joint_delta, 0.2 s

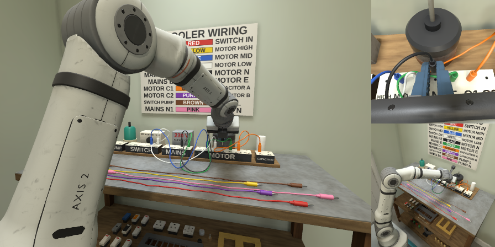R joints 23 14 97 41 28 -54, 683 -191 94, 77 1 -64, 2 -100 1, 10. Torso joints 200. Camera -55 -208 248, 97 22 -14, 22 -97 0

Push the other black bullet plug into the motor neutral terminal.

R505492518512497484490
